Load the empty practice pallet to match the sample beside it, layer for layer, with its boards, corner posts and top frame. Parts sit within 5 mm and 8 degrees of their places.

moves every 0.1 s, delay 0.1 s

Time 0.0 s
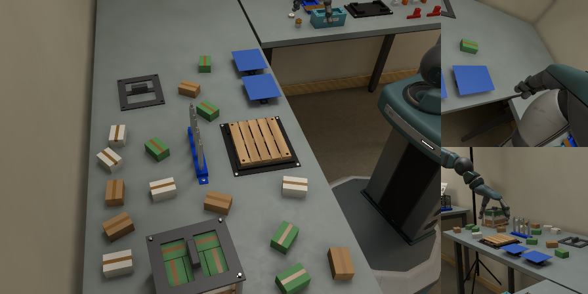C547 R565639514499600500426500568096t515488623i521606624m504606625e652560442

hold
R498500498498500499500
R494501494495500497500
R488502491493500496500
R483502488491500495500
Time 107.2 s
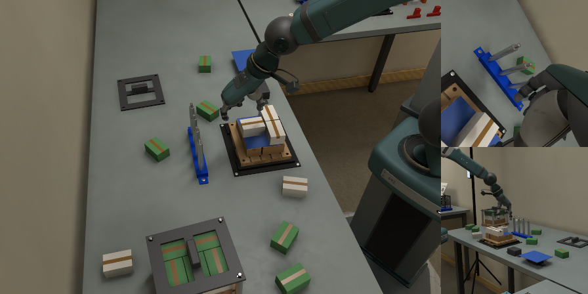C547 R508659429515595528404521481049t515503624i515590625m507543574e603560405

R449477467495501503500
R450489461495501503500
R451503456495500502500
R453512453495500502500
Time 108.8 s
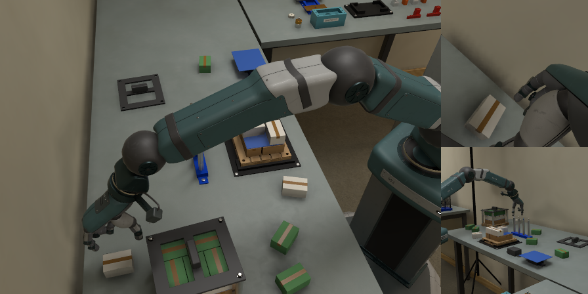C547 R443676347510599499403510477049t515503624i515591625m507543574e549599382

hold
hold
hold
hold
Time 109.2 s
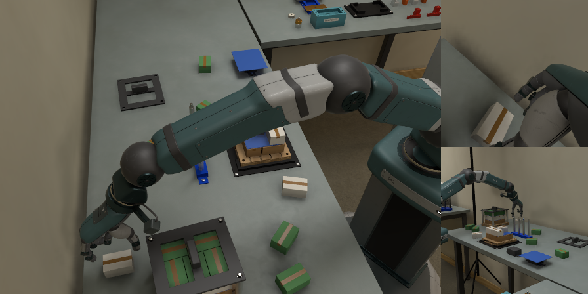C547 R442678344509600498403509477049t515503624i515591625m507543574e547602380

R500510500
R500519500
R499521500
R500517499t500505500i500496500
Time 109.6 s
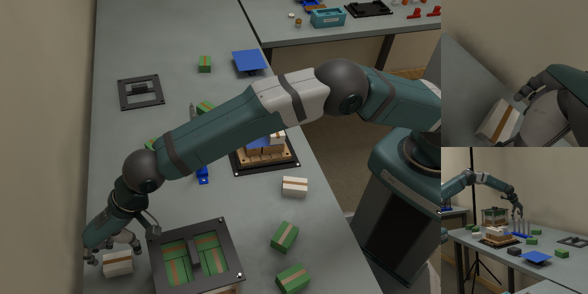C547 R442683344509600498403509477049t515503624i515591625m507543574e546603379

R500513500
R500509500t500505500i500496500
R500505500t500504500i500496500
R500502500t500504500i500496500
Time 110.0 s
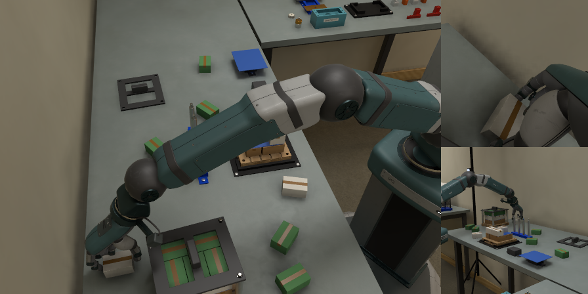C547 R442688344509600498403509477042t515508624i515586625m507543574e545606379

Rt500504500i500495500
Rt500504500i500495500
Rt500499500i501500500
R500500500t501504500i501496500
Rt501508500i501492500m500500497
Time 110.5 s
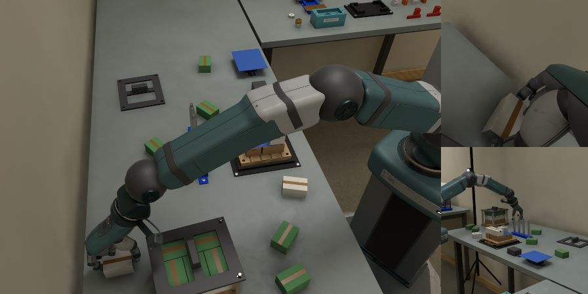C547 R442689344509600498403509477038t515510624i515583626m507543574e545606379

Rt501512499i501489499
R500498500m500500497
R501486501t500512499i500488499m500500497
R503473504m500500497
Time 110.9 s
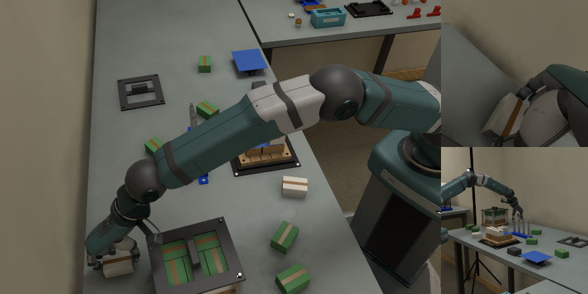C547 R442688344509600498403509477035t515512624i516581626m507543571e545606379

R508469516501500501500m500500497
R514473529502500501500i501488499m500500497
R521474541503500501500
R526474548504500501500m500500497
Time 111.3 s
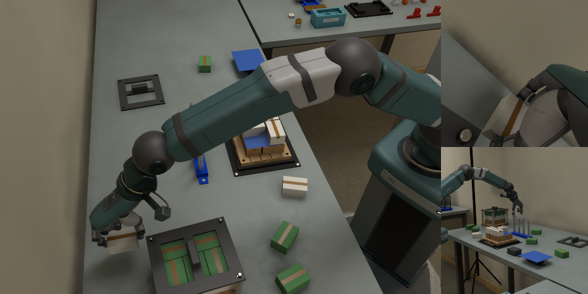C547 R447676353508600500403507478035t515512624i515581626m507543567e550596383

R530475551504500501500
R532476552505500501500
R534476550505500500500m500501498
R536476548505500500500
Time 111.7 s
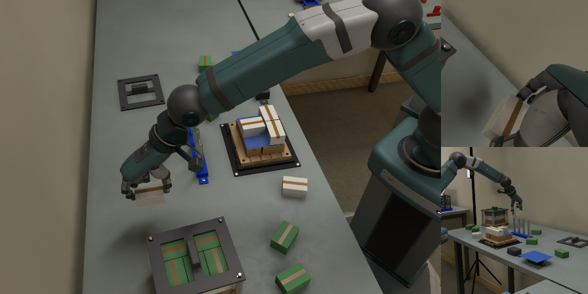C547 R460665375505600506403506478035t515512624i515581626m507543564e564578392

R539475547505500500500
R542476547505500500500
R545480546506500500500
R547485544506500500500
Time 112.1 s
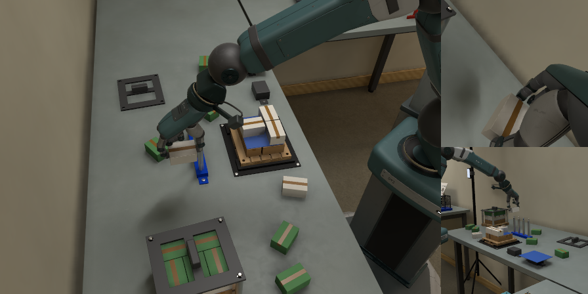C547 R478654395503599514402506479036t515512624i515581626m507544563e582566399

R549496541506500500500
R552507539506500499500
R553516535506500499500
R551522531506500499500
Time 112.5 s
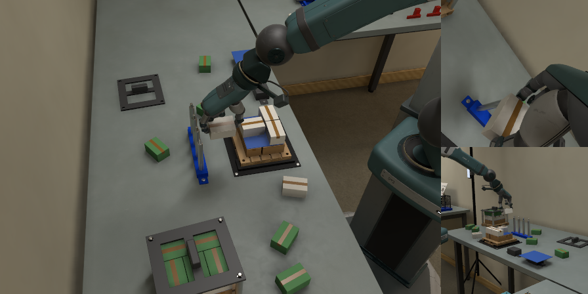C547 R500654411502598522402507479036t515512624i515581626m507544563e602560402

R540523523505500499500
R527521515503500499500
R514514509502500499500
hold
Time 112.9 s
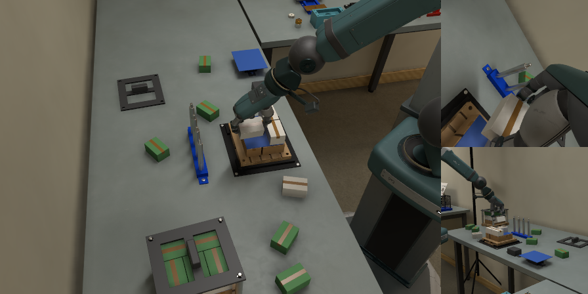C547 R515664419502596528402508479036t515512624i515581626m507544563e612558402

hold
hold
hold
hold
R499510500
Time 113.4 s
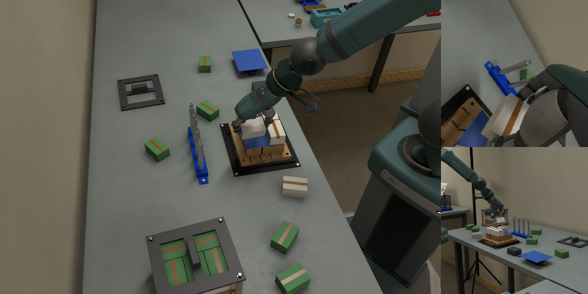C547 R516664420503596528403509479036t515512624i515581626m507544563e612558402

R499520500
R499522500
R499518500
R499513501
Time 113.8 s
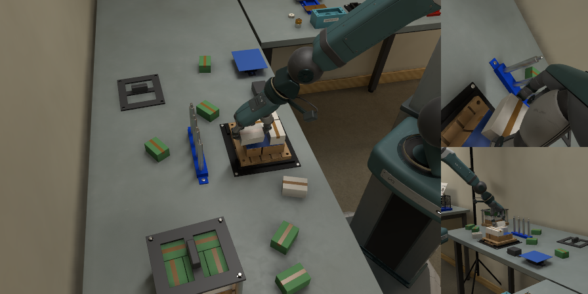C547 R515671420503596528403509479036t515512624i515581626m507544563e607559403

R499508503
R499504503
R500502503500501500500t500509499i501491499m500501500
R500502502t500503500i500497500m500501500
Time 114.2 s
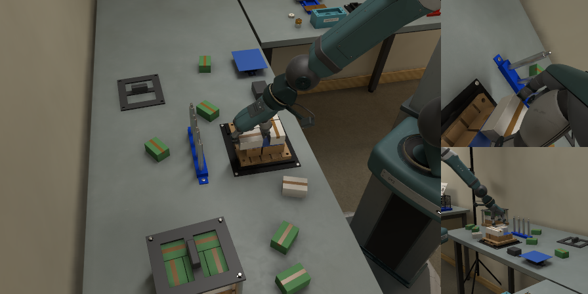C547 R515674421503596528402509480036t515512624i515581626m507544563e603559404

Rt500499500i500501500m500499500
Rt500497500i500503500m500499500
Rt500497500i500503500
hold
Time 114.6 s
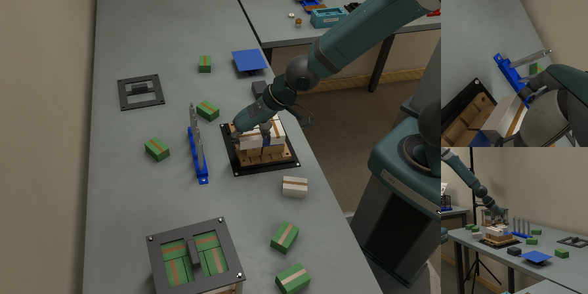C547 R515675421503596528402509480039t515510624i515583625m507544563e603560404

Ri500502500m500500502
Rm500499506
Rm500498507
Rm500499507
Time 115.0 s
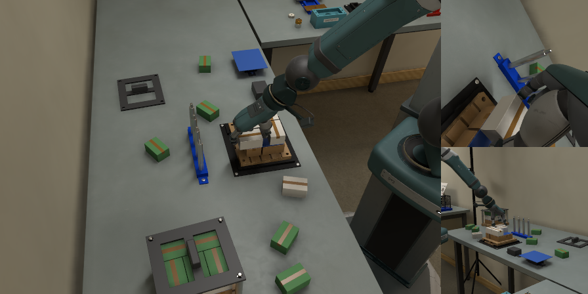C547 R515675421503596528402509480042t515508624i515586625m507543567e603560404

Rm500501505
R499499500500500499500m499501504
R497493501498500492500
R496488502497501485500m500500501
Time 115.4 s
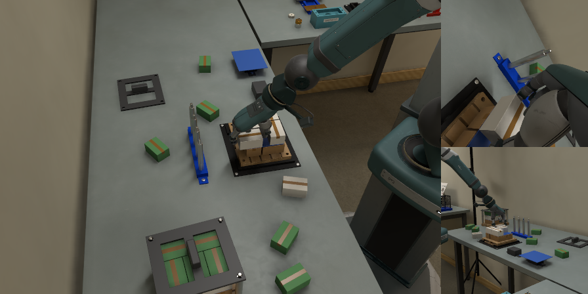C547 R515675421505596528403511480042t515508624i515586625m506543573e603560404

R498490502498501489500
R502496501
R508500501
R511501502
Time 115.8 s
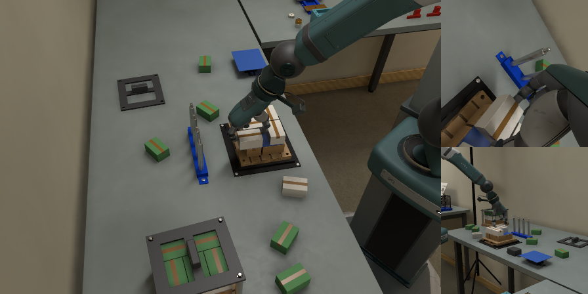C547 R515671422517595525404522481042t515508624i515586625m506543574e601560404

R510500503
R509499502
R505500501
hold
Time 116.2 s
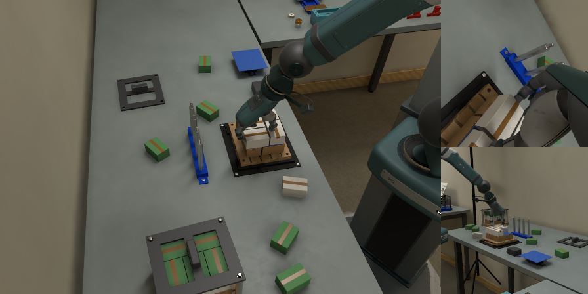C547 R520671423517595526404522481042t515508624i515586625m506543574e604559404

hold
hold
hold
R498496500500499500500
R496491499
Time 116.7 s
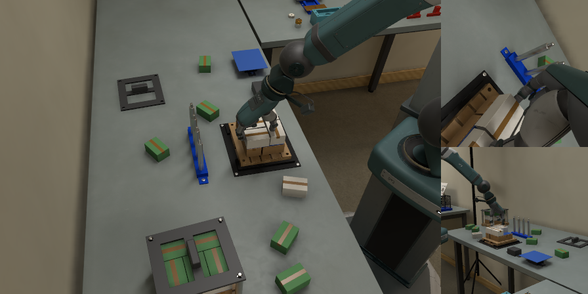C547 R520671423517595526404523481042t515508624i515586625m506543574e605559404

R498483499
R500475500
R500472500
R499474500
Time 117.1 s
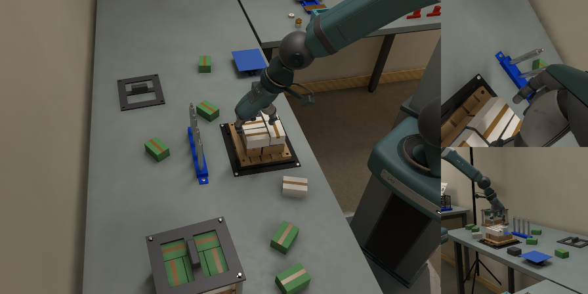C547 R519664423517595526405523480042t515508624i515586625m506543574e609559403

R499484500
hold
hold
hold
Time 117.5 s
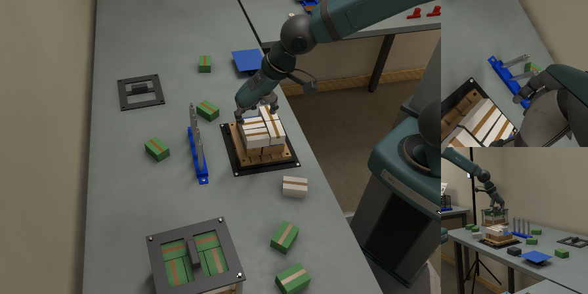C547 R518657422517595526405523480042t515508624i515586625m506543574e613558402

B496500499
B484500499
B472500500
B468500500
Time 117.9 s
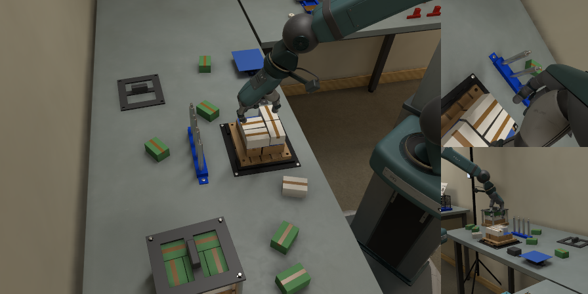C547 R521657425518595526405523480042t515508624i515586625m506543574e614558404

B477500500
B489500501
B490500506
B479500515
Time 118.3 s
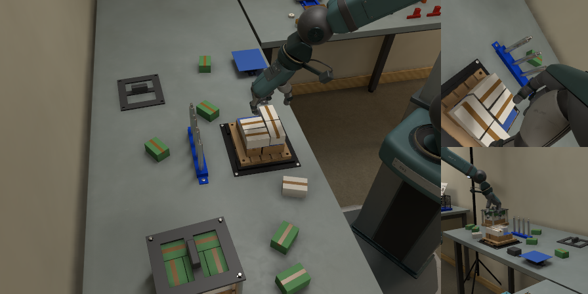C547 R528657431517595526405523480042t515508624i515586625m506543574e622558411

B466499525
R502499501 B455499533
B447498538
B441498542
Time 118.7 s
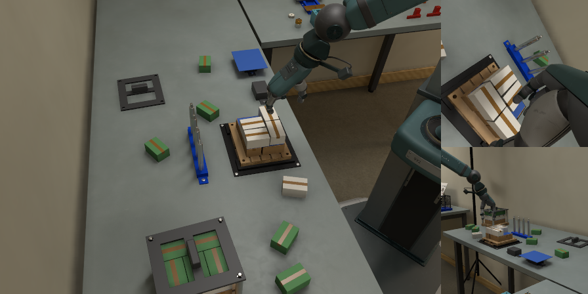C547 R539657433515595527407523473042t515508624i515586625m506543574e632558419

B438497544
B437497545
R500500499 B439498543
B444498539
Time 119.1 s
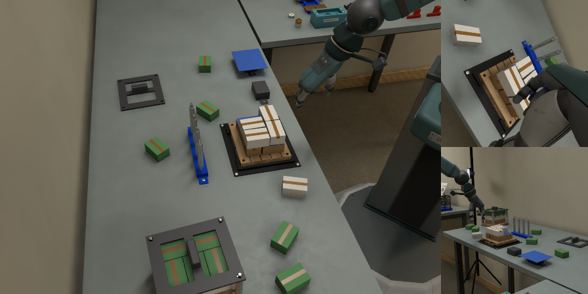C547 R557657439511595529411523460042t515508624i515586625m506543574e651558437

B451498536
B460499528
B472499519
B485500511
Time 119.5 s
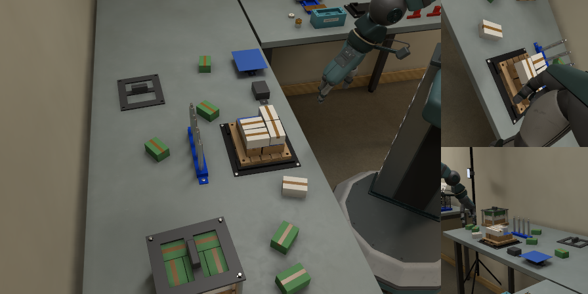C547 R570657445508595530416522451042t515508624i515586625m506543574e665558454

R499501499
hold
hold
hold
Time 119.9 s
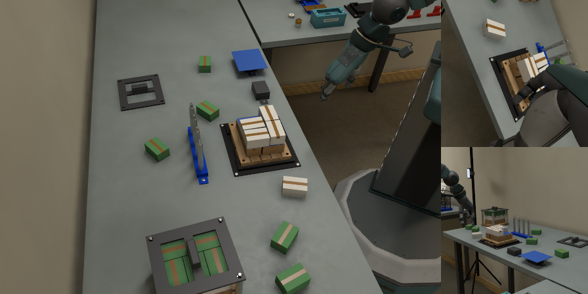C547 R571657445508595530416523450042t515508624i515586625m506543574e667558457

R493504490497503500500t500495500i500505500
R486509477495506500500t500493500i500507500
R479513466492509500500
R475514458490511500500
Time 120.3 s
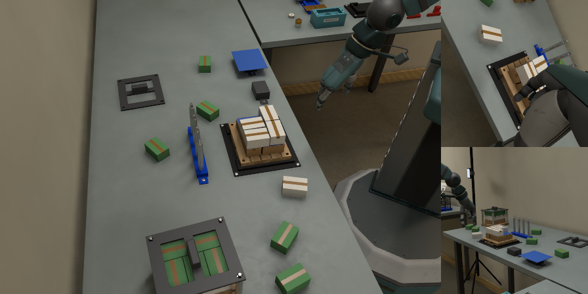C547 R566661437510597522412519456051t515502624i515592626m506543574e659559455

R473516453489513499500
R472517451488514499500
R472518451488514499500
R472517452488514499500
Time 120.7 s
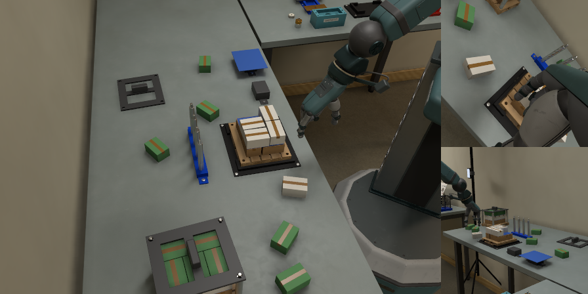C547 R555667419515599506406516470052t515501624i515593625m506543574e647562450

R473517454488515499500
R476517457489514498500
R482517466491511499500
R488516476494507500500
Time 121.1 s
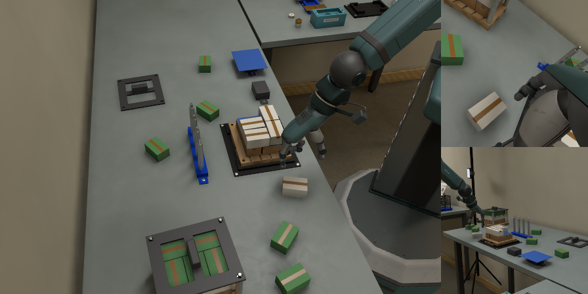C547 R544674399517598487402516487052t515501624i515593625m506543574e633570442

R494509488497504500500
R498503496
hold
hold
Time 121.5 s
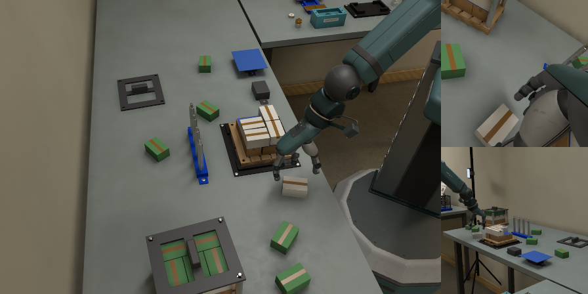C547 R541678395517597482402516492052t515501624i515593625m506543574e628573439

hold
hold
R501499500
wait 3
R500510500
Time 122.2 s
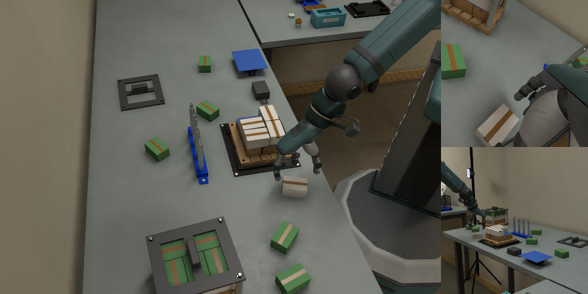C547 R542678395517597482402515491052t515501624i515593625m506543574e628573439

R500519500
R500521500
R500518500t500505500i500496500
R500513500
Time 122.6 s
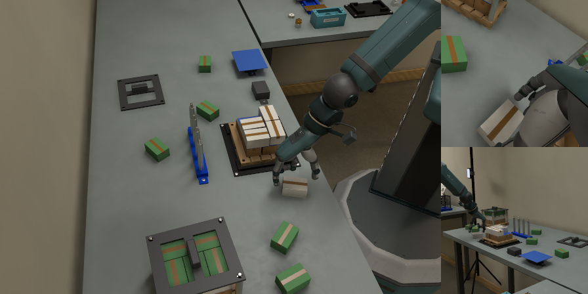C547 R542684395517597482402516491052t515501624i515593625m506543574e625575437

R500509500t500505500i500496500
R500505500t500504500i500496500
R501503501t500504500i500496500
Rt500504500i500496500
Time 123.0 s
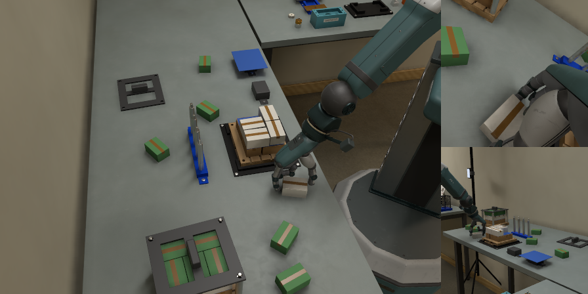C547 R542688395517597482402516491044t515506624i515588625m506543574e623577437

R500500500t500504500i500496500
Rt500504500i500495500
Rt501502500i501498500
Rt501506500i501494500m500500498
Rt501510499i501490499m500500497
R500500500501498501500t500510499i500489499m500500497
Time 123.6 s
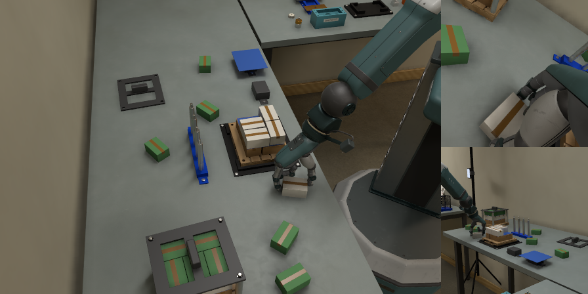C547 R542689395517597482402515491039t515510624i515584626m506543573e623577437

R500500498506488502500t500512499i500488499m500500497
R500500496512477503500i501488499m500500497
R501500496516469504500m500500497
R502500496517465507500t501512499m500500497
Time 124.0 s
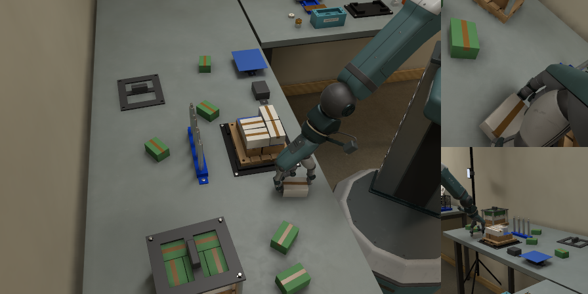C547 R542689395516598494404514475037t515511624i515583625m506543569e623578436

R503500496516464509500
R504500496515464511500m500500497
R504501497513467513500
R504499499511474512500
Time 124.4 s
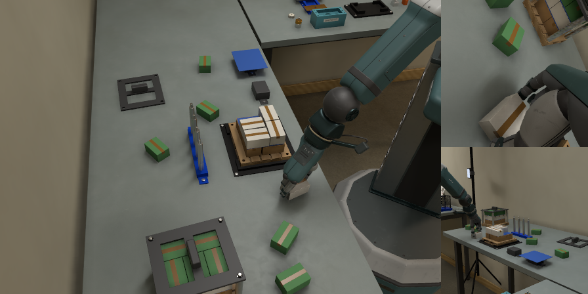C547 R542689394494596526432515428037t515511624i515583625m506543565e625577434

R502488500506485507500m500501498
R499476501
R495468508500502500500
R489465516499506499500
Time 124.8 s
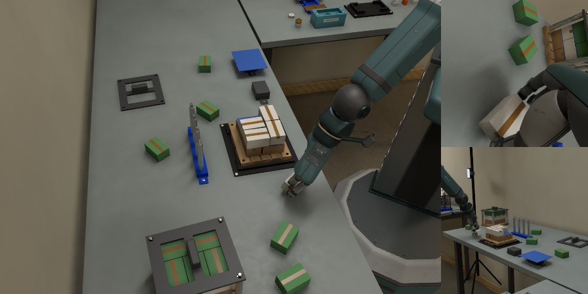C547 R542682395480593531445515418037t515511624i515582625m506544563e629573436

R482461525499509498500
R477459534498512497500
R473464542498515497500
R470474548497516497500
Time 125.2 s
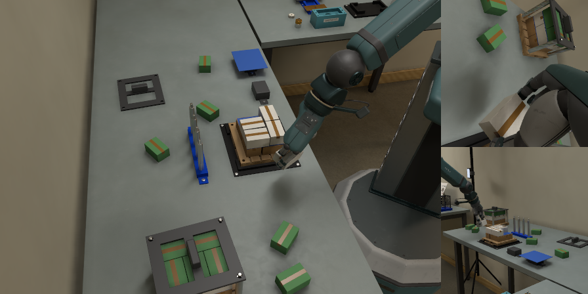C547 R535667404486594531435515425037t515511624i515582625m506544563e631571441

R466486552497517497500
R465494554497517497500
R466499554497517498500
R468502552497516498500
